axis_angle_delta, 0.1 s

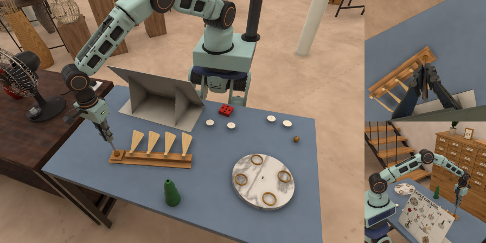R 595 -295 142, 0 0 -100, -13 -99 0, 7. Base. Camera 967 216 771, -62 -30 -73, -35 93 -9

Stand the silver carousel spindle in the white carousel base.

position: 0.0 0.0 0.3; gripper: 0.0
base: 0.0 0.0 0.0
